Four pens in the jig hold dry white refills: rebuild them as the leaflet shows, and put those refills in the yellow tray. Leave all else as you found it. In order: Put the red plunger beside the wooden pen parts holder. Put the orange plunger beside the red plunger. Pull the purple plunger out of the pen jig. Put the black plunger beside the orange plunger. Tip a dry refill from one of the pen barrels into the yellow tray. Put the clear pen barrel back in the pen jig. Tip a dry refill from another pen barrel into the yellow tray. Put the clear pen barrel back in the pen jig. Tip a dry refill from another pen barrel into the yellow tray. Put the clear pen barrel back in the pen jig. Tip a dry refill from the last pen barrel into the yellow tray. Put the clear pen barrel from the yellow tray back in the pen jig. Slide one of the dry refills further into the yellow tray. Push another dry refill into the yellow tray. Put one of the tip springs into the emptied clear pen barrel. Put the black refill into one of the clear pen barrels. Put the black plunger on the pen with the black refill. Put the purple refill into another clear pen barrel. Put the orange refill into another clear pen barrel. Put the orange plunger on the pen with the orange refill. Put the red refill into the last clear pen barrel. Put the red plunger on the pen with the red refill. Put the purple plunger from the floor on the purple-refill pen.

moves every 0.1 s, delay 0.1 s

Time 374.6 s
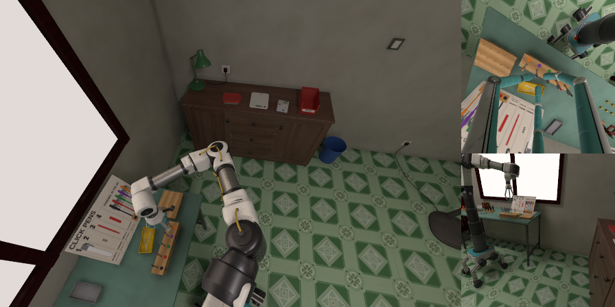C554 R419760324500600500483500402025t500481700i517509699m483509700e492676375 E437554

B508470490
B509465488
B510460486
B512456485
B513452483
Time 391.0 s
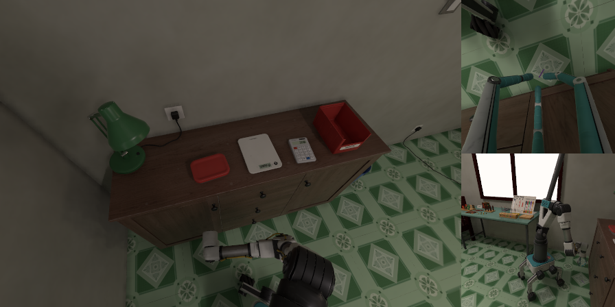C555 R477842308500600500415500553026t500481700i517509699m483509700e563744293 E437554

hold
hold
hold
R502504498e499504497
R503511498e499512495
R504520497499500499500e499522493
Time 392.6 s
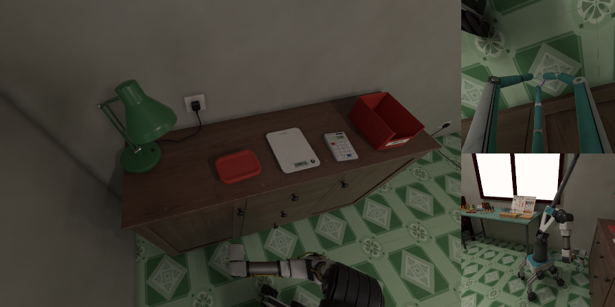C555 R512836290501600499415502553026t500481700i517509699m483509700e596736271 E437554

R498523501501500501500e497528495
R496518502e498527495
R495510502e498521494
R495503502501500501500e497513495
hold
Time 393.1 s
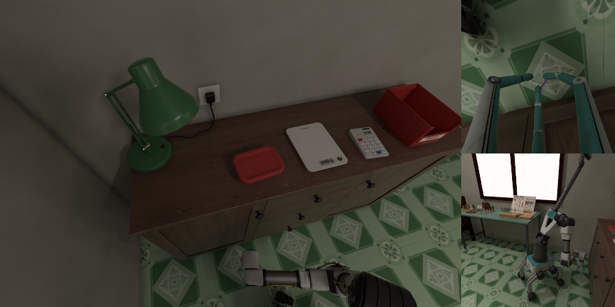C555 R527827282501600499415501553026t500481700i517509699m483509700e612730260 E437554

hold
hold
hold
hold
R499508503501500500500t500503500i498499500m502499500
R496517508502499500500t500505500i496498500m505498500
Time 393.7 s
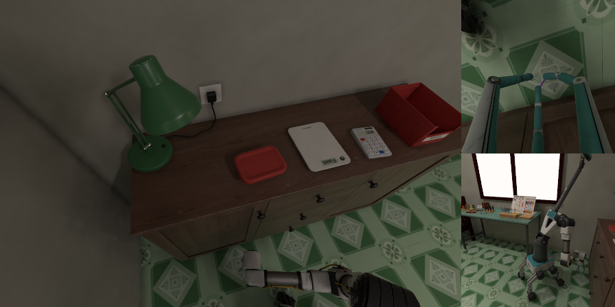C555 R527826282500600500415500553026t500481700i517509699m483509700e613730259 E437554

R493528514503499501500i496498500
R491535518503498501500t500505498i495497498m505497498
R491539520503498501500t500501500i499499500m501499500
R491540520503498501500
R493536517503499501500i501501501
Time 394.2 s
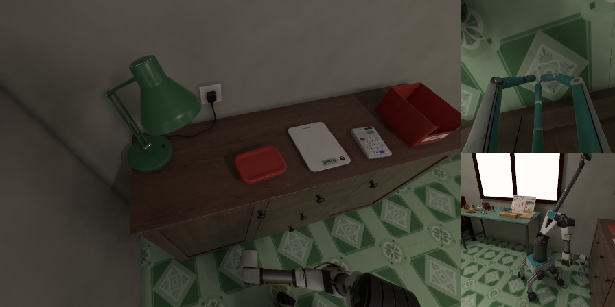C555 R524838288500600503414498552012t500488699i511506698m489506699e606732261 E437554

R494531514
R497525510
R498519508
R499511504
R500504502
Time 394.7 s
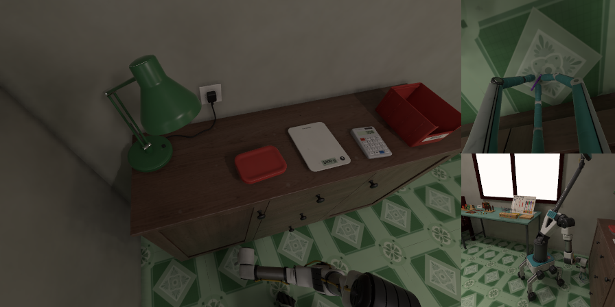C555 R522851295499600506414496551015t500486700i512507699m488507700e597733263 E437554

hold
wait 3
R500499501
hold
R499499501
hold
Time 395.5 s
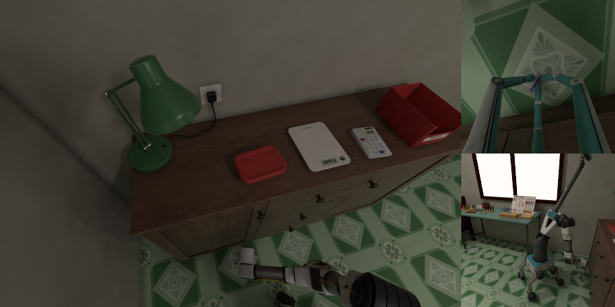C555 R522853295499600506414496551015t500486700i512507699m488507700e596733263 E437554

hold
hold
R500505501500499500500
R500510503500498500500
R500512503
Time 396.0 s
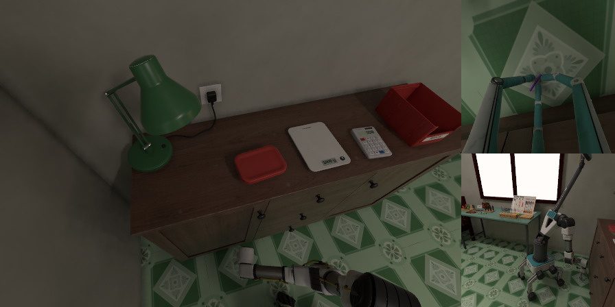C555 R521854296499600506414496550015t500486700i512507699m488507700e595733263 E437554

R500509502
R500505501
hold
hold
Rt500503500i498499500m503498500
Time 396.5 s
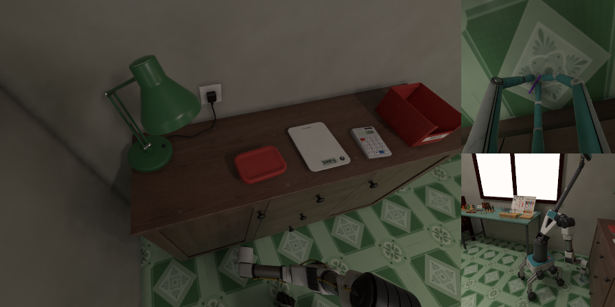C555 R521857297499600505413496549015t500486700i512507699m488507700e592733264 E437554

Rt500505500i496498500m504497500
Rt500505500i496498500m505497500
Rt500505500i496498500m505497500
Rt500501500i496497500m505497500
Ri496497500m505497500
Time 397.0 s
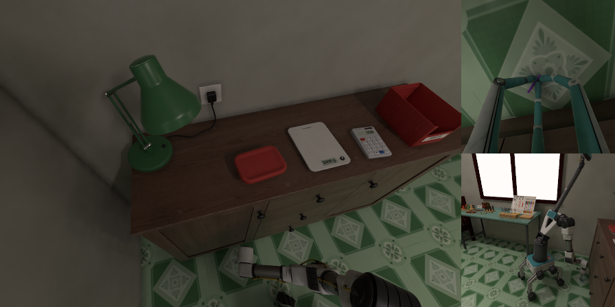C555 R521857297499600505413496549005t500490700i508505699m493504700e592733264 E437554

Ri496497500
R501500500t500503499i498499499m504498498
R501499499t500507498i493496497m509495496
R501498499t500508497i491495496m510494495
R501497500
R501497500t500506498m510495496
hold
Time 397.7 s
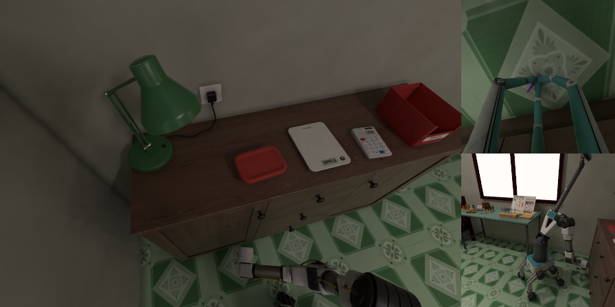C555 R521857296499600505413496549000t500493698i505503699m496502700e593733264 E437554

hold
Rm509495496
hold
hold
R500490499
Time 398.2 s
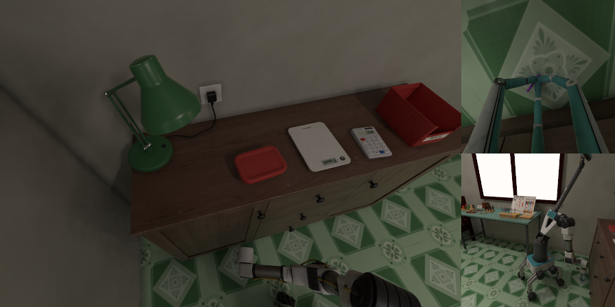C555 R522856296499600506413496549000t500493698i505503699m496502700e593733264 E437554

R501483497500501500500
R502481494500506501500
R504485491500512501500
R505490488500517501500
R506493486500520501500
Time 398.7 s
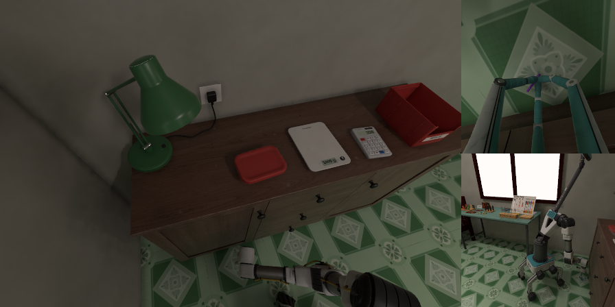C555 R522851295498600506416496554000t500493698i505502699m496502700e597733262 E437554

R507495486500522501500
R507496486499523501500
R507496487499523500500
R506496487499523501500
R507497486500523501500e502501480
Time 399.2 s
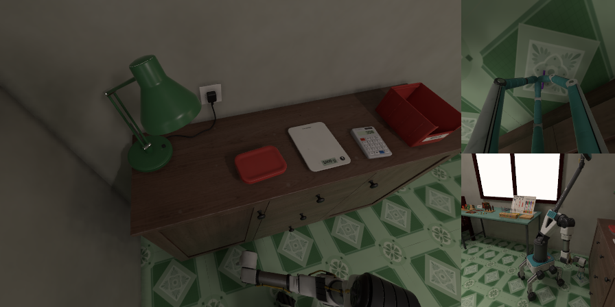C555 R525849289499600505437495578000t500493698i505502699m496502700e599734253 E437554

R507497486500522501500
R506496486500522501500
R506496486500522501500
R506496486500523501500
R507496486500522500500
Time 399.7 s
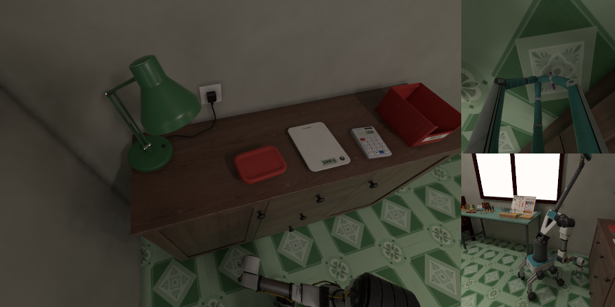C555 R527848284499600504466495594000t500493698i505502699m496502700e601734244 E437554

R507496486499522501500
R506496488500520501500
R505497490500516501500
R503497493500511500500
R502498496500507500500
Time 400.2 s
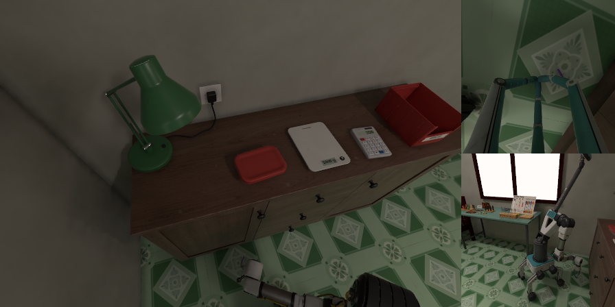C555 R530847278498600504497496600000t500493698i505502699m496502700e601734233 E437554

hold
hold
hold
Ri492496497
Rt500491503i504503502m497502502
Rt500468509i526516507m471517508
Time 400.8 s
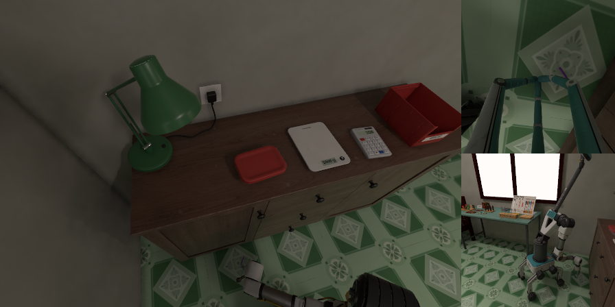C555 R530847277499600504503496600000t500493699i505502699m496502700e600733231 E437554

Rt500442507i561536505m445532507
Rt500437500i567539498m442534501
Rt500450493i548528492m457525494
Rt500470493m472517492
hold
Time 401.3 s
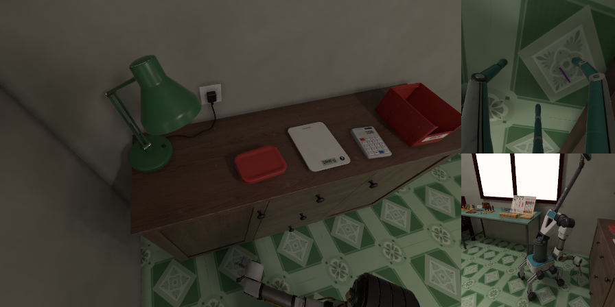C555 R530847277499600504503496600163t500412702i580546701m428542704e600733232 E437554

hold
Rt500503500i497498500m500500499
Rt500509500i492495500m507496499
Rt500512500i489494500m510494500
Rt500511500i490494500m510494500
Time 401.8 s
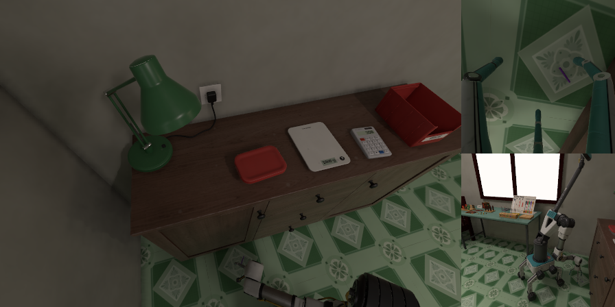C555 R530847277499600504503496600165t500411700i576544700m423545700e600733232 E437554

Rt500512500i490494500m510494500
Rt500511500i490494500m510494500
Rt500511500i490494500m510494500
Rt500511500i489494500m510494500
Rt500511500i489494500m510494500
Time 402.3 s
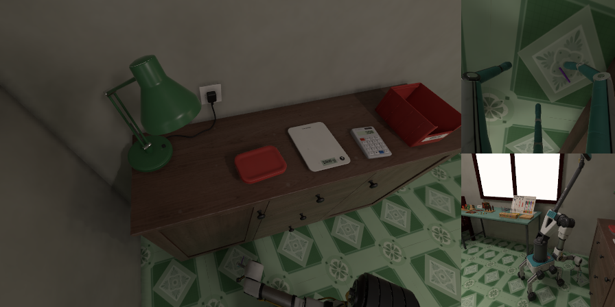C555 R530847277499600504503496600126t500431700i560534699m439535700e600733232 E437554

Rt500511500i489494500m510494500
Rt500511500i489494500m510494500
Rt500511500i490494500m510494500
Rt500512500i490494500m510494500
Rt500512495i490494489m510494496
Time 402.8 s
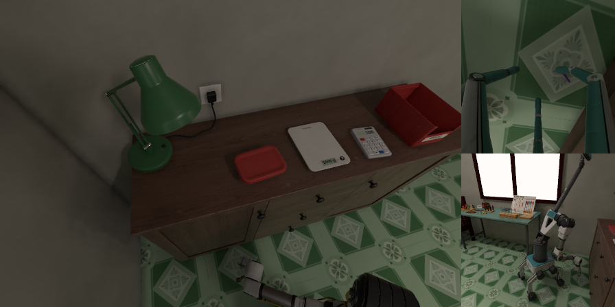C555 R530847277499600504503496600087t500449700i542524699m456526700e600733232 E437554

Rt500512484i490494480m510494486
Rt500512473i490494471m510494477
Rt500511475i491495480m510494474
Rt500511486i491495490m509495483
Rt500510495i492495497m508495492
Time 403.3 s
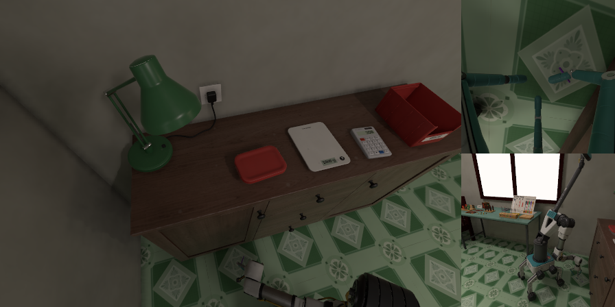C555 R530847277499600504503496600044t500471670i524514669m475514671e600733232 E437554

Rt500506499i495497499m506497498
Rt500505500i495497500m505498500
Rt500505500m504498500
Rt500501500i499500500m501500500
Rt500504498i495497498m505497498
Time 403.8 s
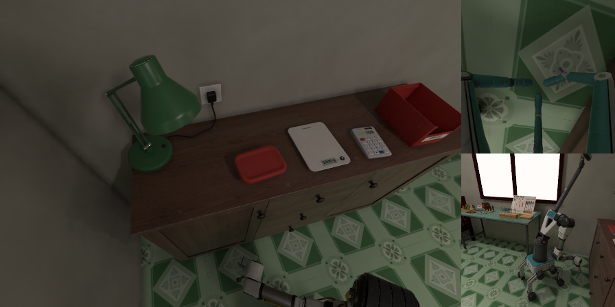C555 R530847277499600504503496600024t500482668i515509668m484510667e600733232 E437554

Rt500502500i499499500m502499500
Rt500503499i497498499m503498499
Rt500499501i502501501m500500501
hold
Rt500499501m499500501
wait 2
R496502508499497500500
R491506516499495499500
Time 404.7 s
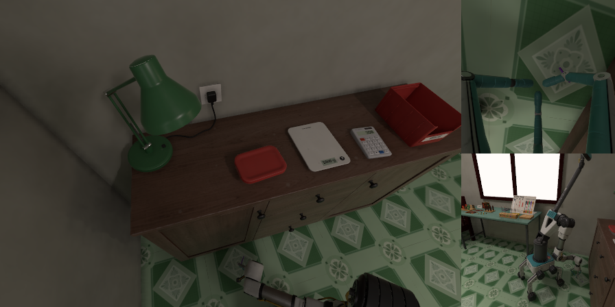C555 R530847277499600504503496600020t500483668i514508667m486508668e600733232 E437554

R487510526498493499500
R485512528498492499500
R486513530498492499500
R487514527498493499500
R490513522
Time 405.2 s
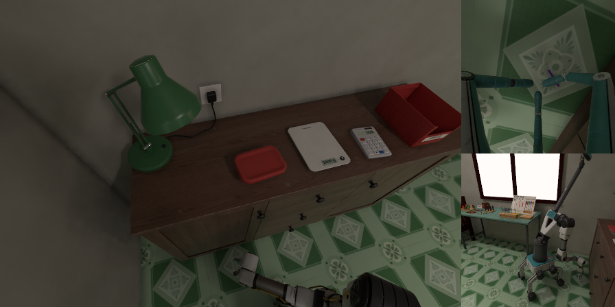C555 R526852286500600501493499600020t500483668i514508667m486508668e593735242 E437554

R494512517499498500500
R497507510
R499503505
hold
hold
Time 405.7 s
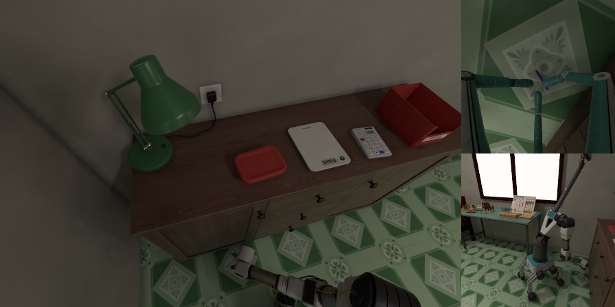C555 R523857293501600500489500599020t500483668i514508668m486508668e586735249 E437554

R500507501
R500514502
R500519503
R500517502
R500513501
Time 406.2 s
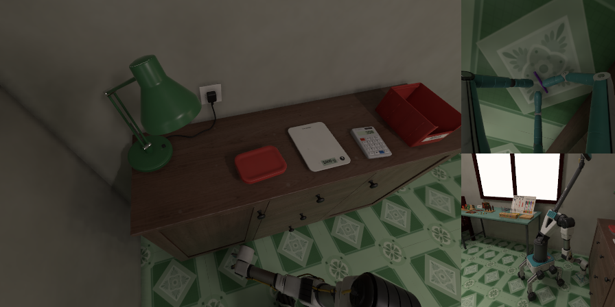C555 R523862294501600500489500599020t500483668i514508668m486508668e583734251 E437554

R499509500
R500505500
hold
hold
Rt500503500i497499500m503499500
Rt500505500i496498500m504498500
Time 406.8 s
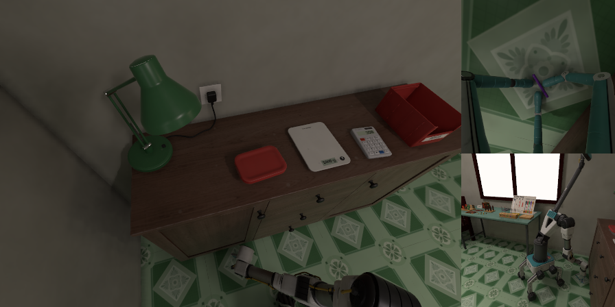C555 R523865294500600500489500599020t500484667i514508668m486508668e580734253 E437554

Rt500505500i496498500m504497500
Rt500504500i496497500m504497500
Rt500504500i496497500m504497500
Rt500504501i496497500m505498500
Rt500504501i500501500m505498500
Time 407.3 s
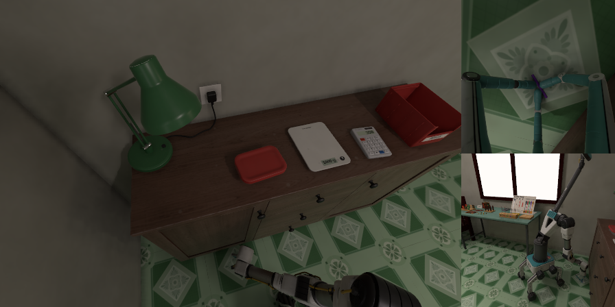C555 R523865294500600500489500599007t500491667i509505668m491504668e580734253 E437554

Rt500505500m505498499
Rt500501499i498499499m502500499
Rt500502498i494496497m503499497
Rt500503497i493496496m505498496
Rt500503498i494497497m504498497
Rt500502499i495497498m504499498
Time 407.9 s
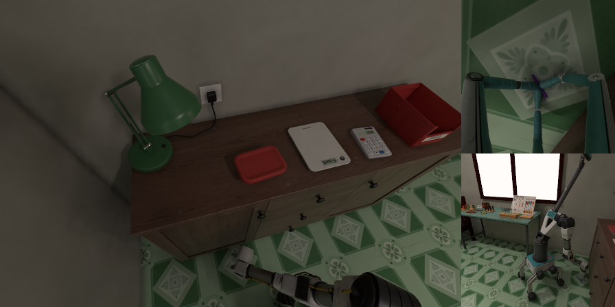C555 R523865294500600500489500599003t500494666i509505667m494503667e580734253 E437554

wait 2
R500498499
R500496499
R500494499
R500493500
hold
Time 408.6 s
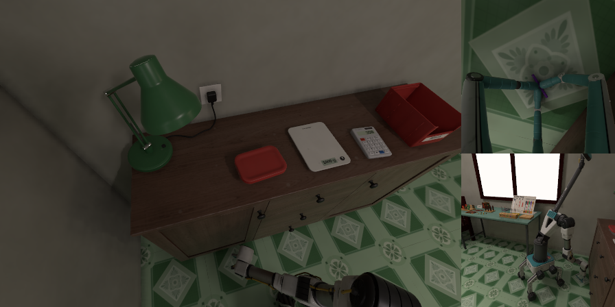C555 R523864294501600500489500599003t500494667i509505668m494503668e580734252 E437554

hold
hold
R501498492
R501498483
R502498474
R502498470
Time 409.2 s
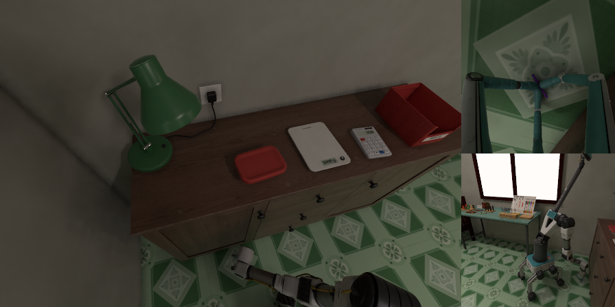C555 R523863292500600500489500599003t500494667i509505668m494503668e582734250 E437554

R502498467
R502498468
R501498472e508500486
R501498478501497500500
R501498487500483500500
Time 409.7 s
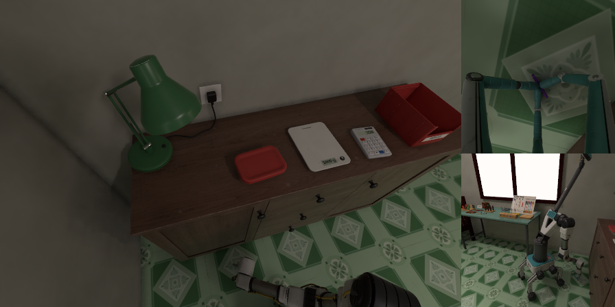C555 R524863279500600500489500599003t500494667i509505668m494503668e586735242 E437554

R501498494500466500500
R500498500500449501500
R500499500500440501500
R500499500499437500500
R500499500499440500500i494497497m505498497
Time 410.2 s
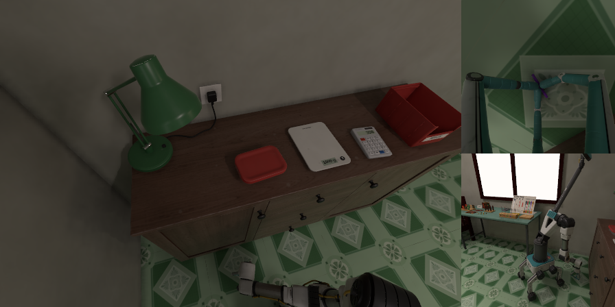C555 R524863276500600501442499582003t500494667i509505668m494502668e591735247 E437554

R500499500499451500500t500503498
R502500500499464500500
R501501500500480500500
R500504501500491500500t500501499i495497498m504499498
R500505499
